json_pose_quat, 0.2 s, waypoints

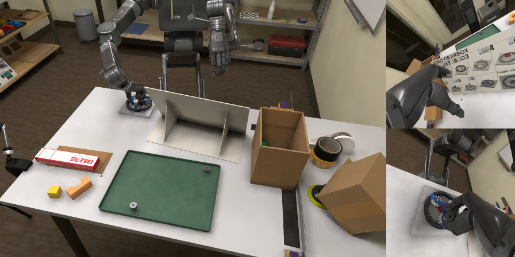R 515 -270 67, 0 0 -100, -78 62 0, 20, tips 15 29 124, 24 64 125, 6 64 125, -10 40 66, -21 39 60. L 621 82 305, 0 0 -100, -100 0 0, 96, tips 15 12 123, 21 -106 124, 4 -106 125, -13 -107 122, -28 -104 102. Base. Camera 1611 -104 871, -73 8 -67, 9 100 2
{"right": {"position": [0.515, -0.270, 0.067], "rotation": [0.001, -0.434, 0.901, 0.001], "gripper": 0.020, "thumb": [0.015, 0.029, 0.124], "index": [0.024, 0.064, 0.125], "middle": [0.006, 0.064, 0.125], "ring": [-0.010, 0.040, 0.066], "little": [-0.021, 0.039, 0.060]}, "left": {"position": [0.621, 0.082, 0.305], "rotation": [0.001, 0.707, -0.707, -0.001], "gripper": 0.096, "thumb": [0.015, 0.012, 0.123], "index": [0.021, -0.106, 0.124], "middle": [0.004, -0.106, 0.125], "ring": [-0.013, -0.107, 0.122], "little": [-0.028, -0.104, 0.102]}, "base": [0.000, 0.000, 0.000]}

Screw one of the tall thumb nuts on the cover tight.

{"right": {"position": [0.515, -0.270, 0.066], "rotation": [0.001, -0.291, 0.957, 0.001], "gripper": 0.004, "thumb": [0.015, 0.035, 0.123], "index": [0.024, 0.062, 0.125], "middle": [0.006, 0.060, 0.124]}}
